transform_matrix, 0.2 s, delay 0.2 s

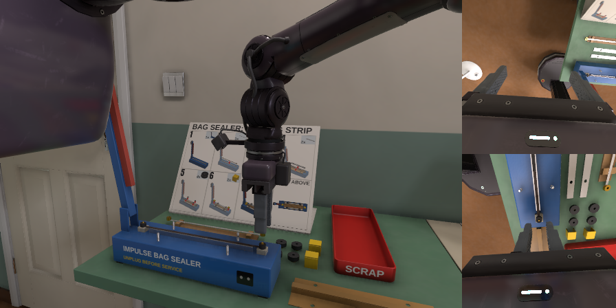R 360 -234 120, 0 0 -100, 100 -2 0, 24. L 494 288 347, 0 0 -100, 0 -100 0, 110. Base. Camera -130 -348 341, 92 33 -18, 34 -94 0
right matrix: 0.016 1.000 -0.001 0.360 1.000 -0.016 -0.003 -0.234 -0.003 -0.001 -1.000 0.120; gripper: 0.024
left matrix: 1.000 0.001 -0.002 0.494 0.001 -1.000 0.000 0.288 -0.002 0.000 -1.000 0.347; gripper: 0.110
base: 0.000 0.000 0.000

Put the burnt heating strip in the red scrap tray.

right matrix: 0.016 1.000 -0.001 0.360 1.000 -0.016 -0.002 -0.235 -0.002 -0.001 -1.000 0.118
left matrix: 1.000 0.000 -0.001 0.494 0.000 -1.000 0.000 0.288 -0.001 0.000 -1.000 0.347
